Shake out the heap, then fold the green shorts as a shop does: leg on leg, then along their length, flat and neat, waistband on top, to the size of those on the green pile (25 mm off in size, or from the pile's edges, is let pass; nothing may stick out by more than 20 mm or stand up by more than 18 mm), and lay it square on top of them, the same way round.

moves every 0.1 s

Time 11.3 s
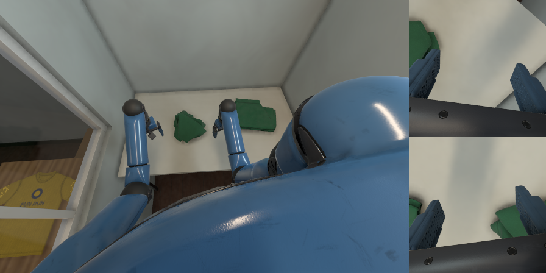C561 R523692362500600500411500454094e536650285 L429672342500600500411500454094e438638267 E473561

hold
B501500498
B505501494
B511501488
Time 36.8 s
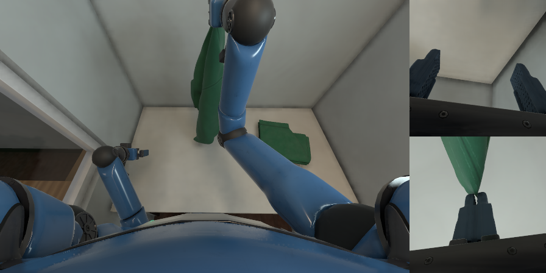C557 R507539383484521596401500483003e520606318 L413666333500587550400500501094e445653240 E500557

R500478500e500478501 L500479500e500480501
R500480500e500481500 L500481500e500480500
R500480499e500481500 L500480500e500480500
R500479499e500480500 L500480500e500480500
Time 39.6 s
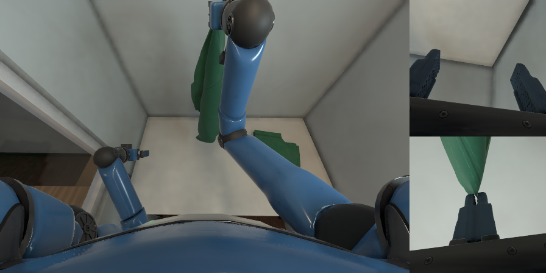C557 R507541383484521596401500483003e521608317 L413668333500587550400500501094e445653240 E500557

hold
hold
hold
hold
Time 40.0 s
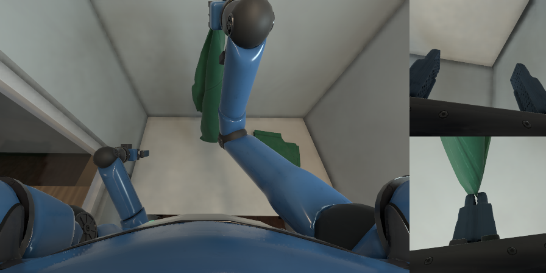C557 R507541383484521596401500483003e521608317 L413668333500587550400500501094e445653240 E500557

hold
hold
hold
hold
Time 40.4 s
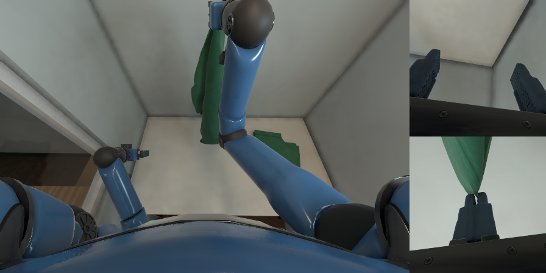C557 R507541383484521596401500483003e521608317 L413668333500587550400500501094e445653240 E500557

hold
hold
hold
hold
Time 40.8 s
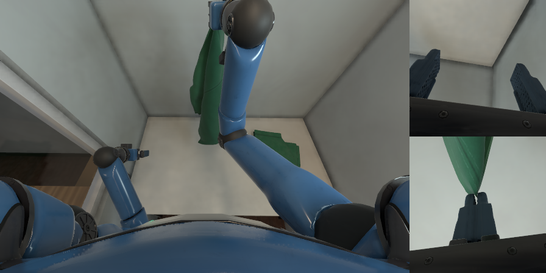C557 R507541383484521596401500483003e521608317 L413668333500587550400500501094e445653240 E500557

hold
hold
hold
hold
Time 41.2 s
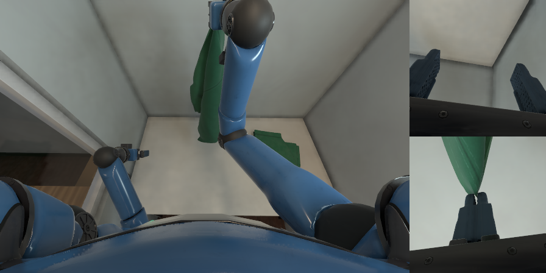C557 R507541383484521596401500483003e521608317 L413668333500587550400500501094e445653240 E500557

hold
hold
hold
hold
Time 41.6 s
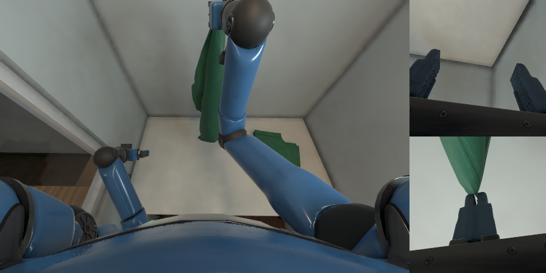C557 R507541383484521596401500483003e521608317 L413668333500587550400500501094e445653240 E500557

hold
hold
hold
hold
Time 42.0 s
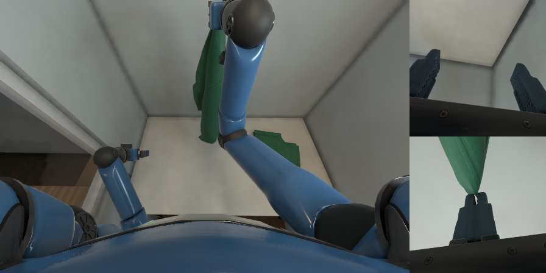C557 R507541383484521596401500483003e521608317 L413668333500587550400500501094e445653240 E500557

hold
hold
hold
hold
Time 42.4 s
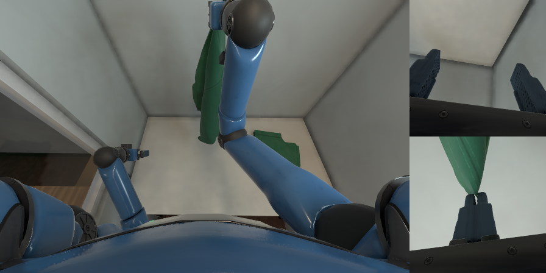C557 R507541383484521596401500483003e521608317 L413668333500587550400500501094e445653240 E500557

hold
hold
hold
hold
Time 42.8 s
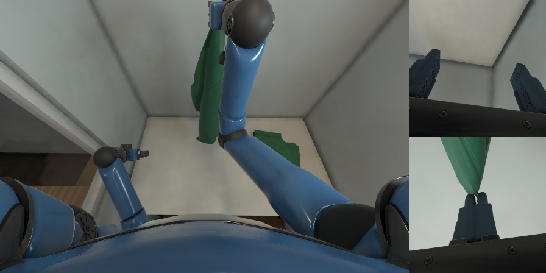C557 R507541383484521596401500483003e521608317 L413668333500587550400500501094e445653240 E500557

hold
hold
hold
hold
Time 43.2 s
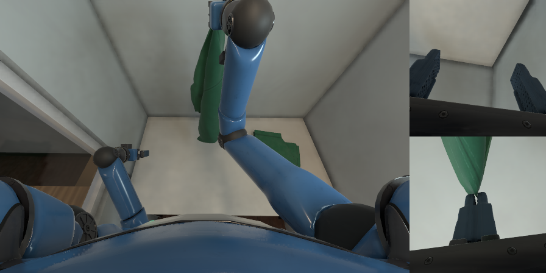C557 R507541383484521596401500483003e521608317 L413668333500587550400500501094e445653240 E500557

hold
hold
hold
hold
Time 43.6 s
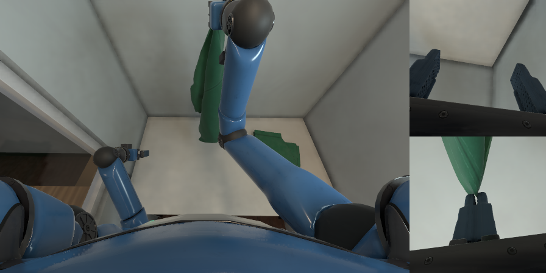C557 R507541383484521596401500483003e521608317 L413668333500587550400500501094e445653240 E500557

hold
hold
hold
hold
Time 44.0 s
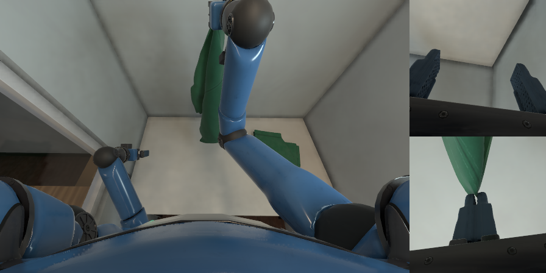C557 R507541383484521596401500483003e521608317 L413668333500587550400500501094e445653240 E500557

hold
hold
hold
hold
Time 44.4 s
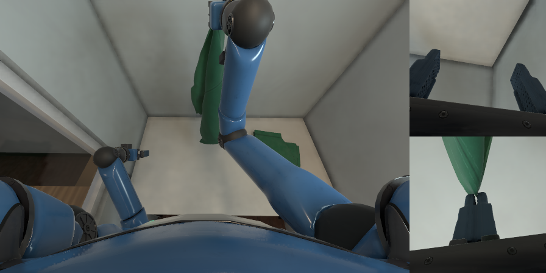C557 R507541383484521596401500483003e521608317 L413668333500587550400500501094e445653240 E500557

hold
hold
hold
hold
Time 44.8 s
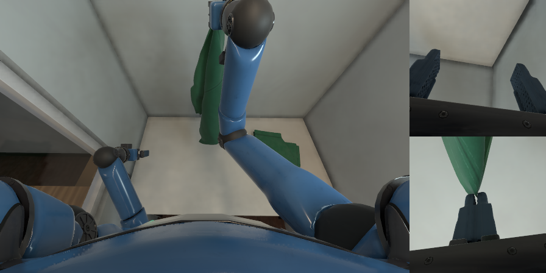C557 R507541383484521596401500483003e521608317 L413668333500587550400500501094e445653240 E500557

hold
hold
hold
hold
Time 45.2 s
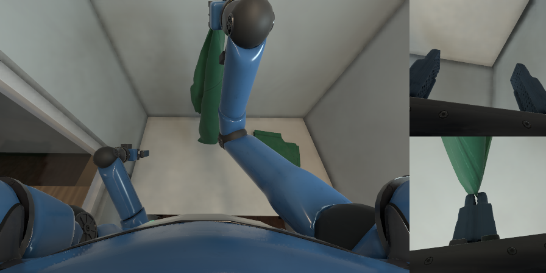C557 R507541383484521596401500483003e521608317 L413668333500587550400500501094e445653240 E500557

hold
hold
hold
hold
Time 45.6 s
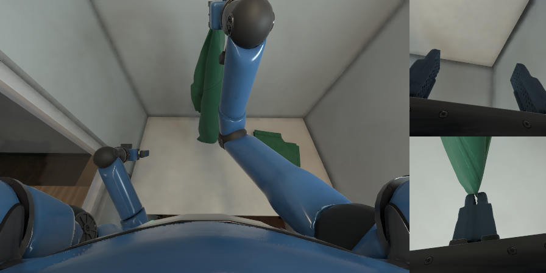C557 R507541383484521596401500483003e521608317 L413668333500587550400500501094e445653240 E500557

hold
hold
hold
hold
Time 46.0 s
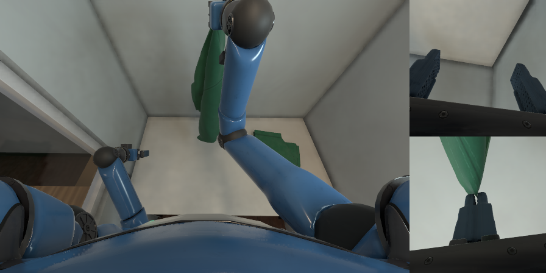C557 R507541383484521596401500483003e521608317 L413668333500587550400500501094e445653240 E500557

hold
hold
R502499499499501504500
R504499499499501507500
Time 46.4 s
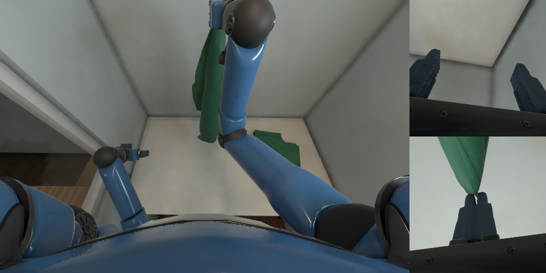C557 R508541383484521596401496484003e521607317 L413668333500587550400500501094e445653240 E500557

R506499499498502510500
R507499499497503513500
R507499499497503515500
R508499499497503515500
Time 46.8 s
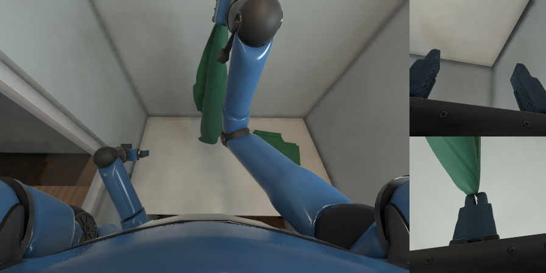C557 R511541383483522596404475489003e523607318 L413668333500587550400500501094e445653240 E500557

R508499499497503515500
R508499499497502515500
R507499499496502515500
R508499499496503514500
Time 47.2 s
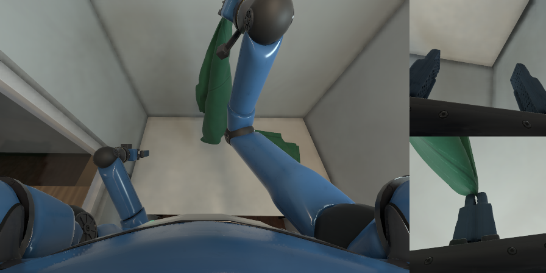C557 R514541383482524595412454495003e527606320 L413668333500587550400500501094e445653240 E500557

R508499499497503514500
R508499499497503515500
R507499499497503515500
R507499499497503514500
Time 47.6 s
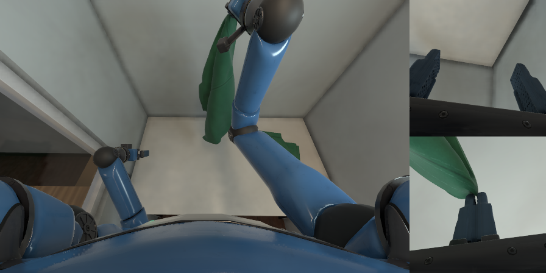C557 R517541383481525595422437501003e530606321 L413668333500587550400500501094e445653240 E500557

R508499500497503514500
R507499500497503515500
R507499499496503515500
R508499499496503515500
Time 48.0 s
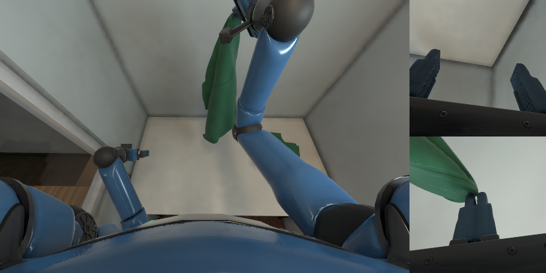C557 R521541383480526594441420509003e533605322 L413668333500587550400500501094e445653240 E500557

R508499499497503515500
R507499499497502514500
R508499499497503514500
R508499499497503515500
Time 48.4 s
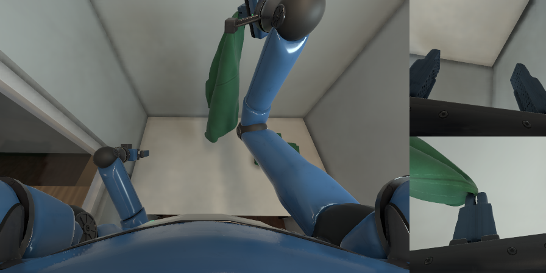C557 R524541383478526594461409516003e537605323 L413668333500587550400500501094e445653240 E500557

R507499499497503515500
R507499499497503515500
R507499499497503515500
R507499499497502514500
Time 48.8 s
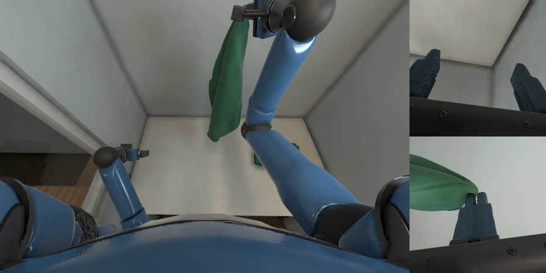C557 R527541383477526594484404522003e541605324 L413668333500587550400500501094e445653240 E500557

R506499499497502511500
R505499499498502508500
R502499499499501505500
hold
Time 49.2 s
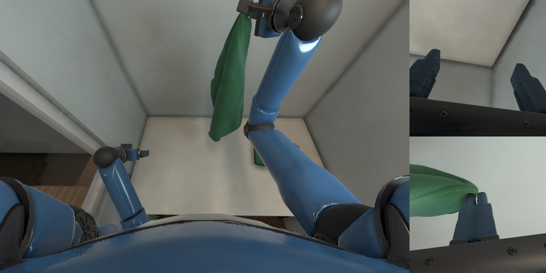C557 R529541383476526594494403525003e544605324 L413668333500587550400500501094e445653240 E500557

hold
hold
hold
hold
R500498499
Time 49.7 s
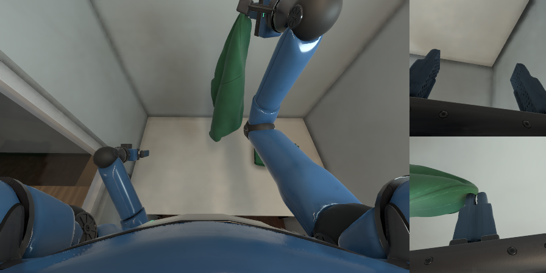C557 R529541383476526594494403525003e544605324 L413668333500587550400500501094e445653240 E500557

hold
hold
hold
hold
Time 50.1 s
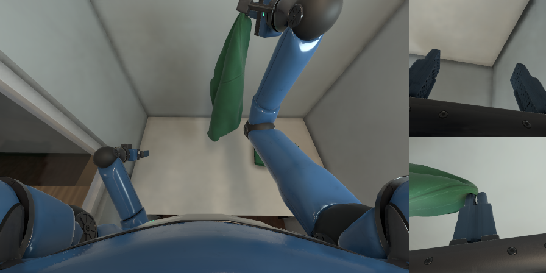C557 R529540383476526594494403525003e544605324 L413668333500587550400500501094e445653240 E500557

hold
hold
hold
hold
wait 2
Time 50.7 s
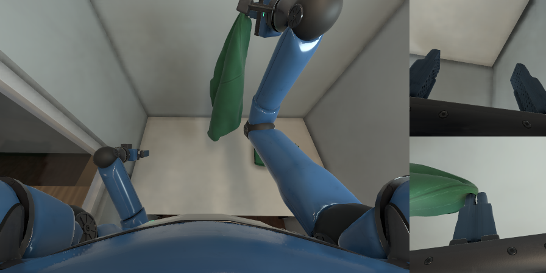C557 R529540383476526594494403525003e544605324 L413668333500587550400500501094e445653240 E500557

hold
hold
hold
hold
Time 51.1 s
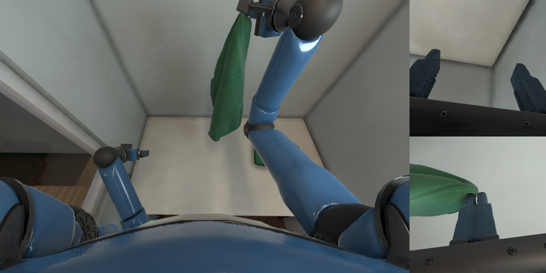C557 R529540383476526594494403525003e544605324 L413668333500587550400500501094e445653240 E500557

hold
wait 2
R499499498502498499500 L503499500501501499500
R498498497505495498500 L505498502502503498500
R497497496508493496500 L507497503503505498500
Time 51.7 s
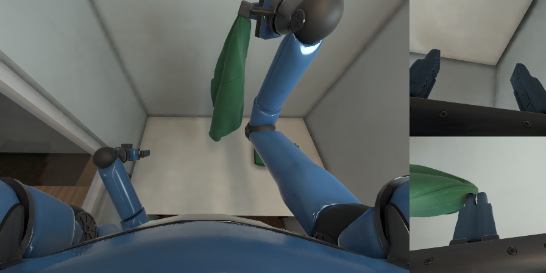C557 R529540382473523593491403522003e545606323 L414668333502586551400501503094e446653239 E500557

R496497495509492495500 L510497504504506498500
R495497495509491495500 L511497504505506498500
R495497495510490495500 L510496504505506497500
R495497495510490495500 L510496504505506497500
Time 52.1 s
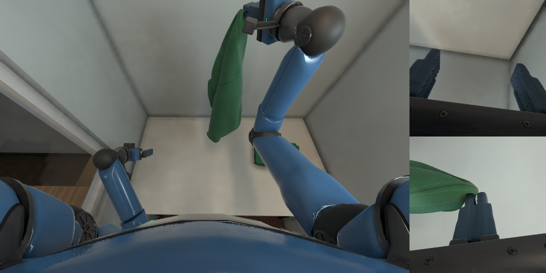C557 R526539380460512591480402504003e549611321 L419666336512581557401505513094e446653238 E500557

R495497495510490495500 L510497504505506497500
R495497495510490495500 L510497504505507497500
R495498494510491494500 L510496504504507497500
R496498494510491494500 L511496504504506497500
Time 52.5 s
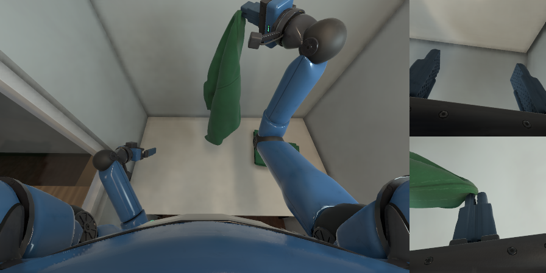C557 R524539378448502585472405486003e554616318 L424665337521577561403508524094e446653238 E500557

R495497494510490495500 L511497504505506498500
R495497494510490495500 L510497503505506498500
R495498494510490495500 L510496503505506497500
R496498494510490495500 L510496504504506497500
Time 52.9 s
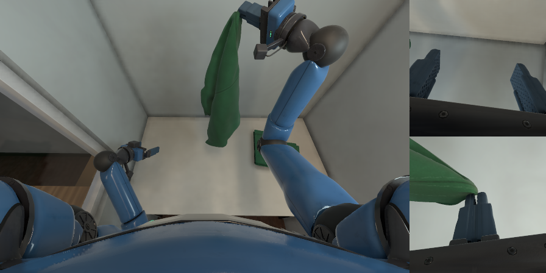C557 R522538376435495576468411467003e558619315 L428663339530571564406509533094e447653237 E500557

R495498494510491495500 L511497504504507497500
R495498494510491495500 L511497504505507497500
R495499494510490494500 L510497503505506497500
R495498493510490494500 L510496503504506497500
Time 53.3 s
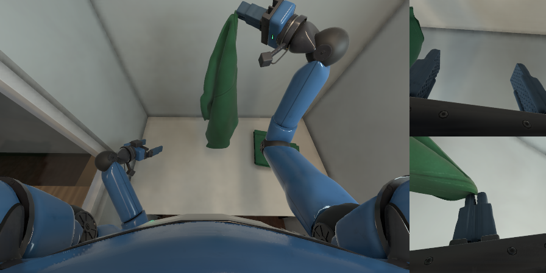C557 R520538373424491565466421449003e561620314 L433662341539565565411511543094e447653238 E500557

R496498493509491495500 L510496503504506497500
R496498493510491495500 L510496503505507498500
R495499494510490495500 L510496504505507498500
R495499494509490495500 L510496504505506497500
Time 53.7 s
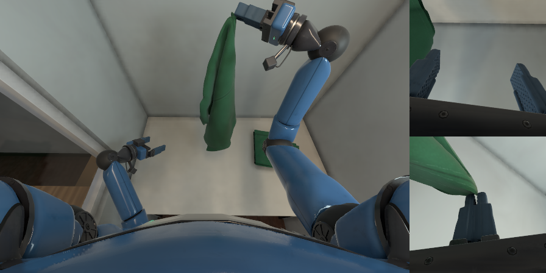C557 R518537370415489551469432433003e563619314 L438660343548559565416510553094e446653239 E500557

R496499493509490495500 L510496503505506497500
R496499493510490494500 L510497503504506497500
R496499493510491494500 L511496503504506497500
R496499493510491495500 L511496502505507497500
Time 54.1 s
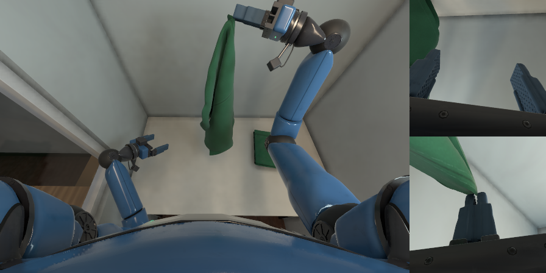C557 R516537368407490537474446420003e564617316 L443659345557552564422510562094e445653240 E500557

R496499493510490495500 L510497502505507497500
R496500493509490494500 L509496503504506497500
R496500493509491494500 L510496503504506497500
R496500493510491495500 L510496503505506498500
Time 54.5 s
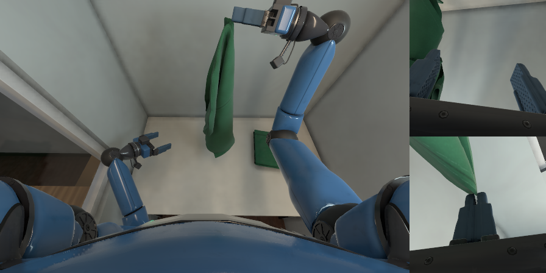C557 R514537365402495521482461410003e565613318 L447657346565545561429509570094e444653242 E500557

R496500493510490495500 L510496503505506498500
R497500493509490495500 L510496502504507497500
R497499493509491494500 L510496502504507497500
R497500493510491494500 L510497503505506497500
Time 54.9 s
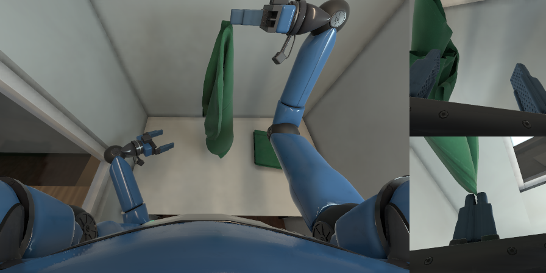C557 R513538362400501506494476403003e565608321 L452656347573538557437506577094e443653244 E500557

R497500493510490495500 L510496503505506497500
R497501493509490495500 L510496502504506497500
R497500493509491494500 L510496502504506498500
R497500493510491494500 L510496502505506498500
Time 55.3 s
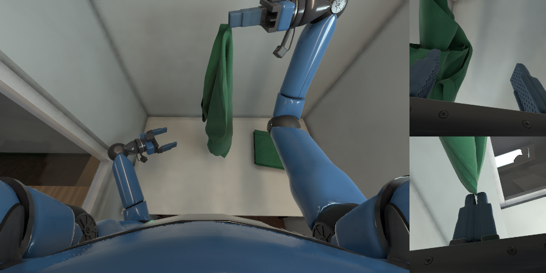C557 R511538359401510492507491401003e564603325 L456654349579531552444503583094e442653246 E500557

R497500494509491495500 L509496502505506497500
R498500495507493496500 L507497502504505497500
R499500496505495497500 L505498501502504499500
R500500497503497498500 L503499500501502500500
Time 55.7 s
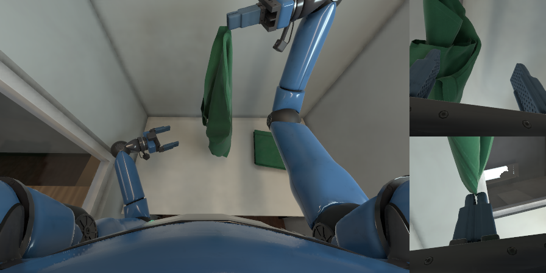C557 R511539357403517483517500401003e563598327 L459653350584526548451500587094e441653249 E500557

hold
R500499499
hold
hold
hold
